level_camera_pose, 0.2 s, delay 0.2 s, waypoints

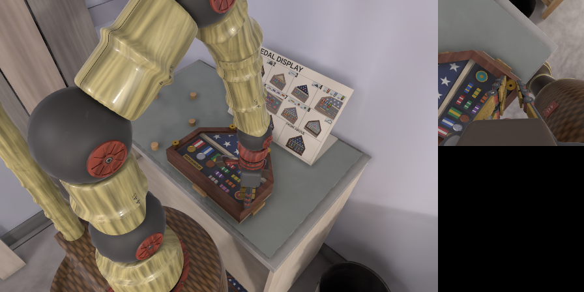R 82 801 513, 0 100 0, -8 0 -100, 23. Base. Camera 909, 0 74 67, 100 0 0
R520700378500600500492500400023 B500500500

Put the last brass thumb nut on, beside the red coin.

R520700379501600500411501454019 B500499500
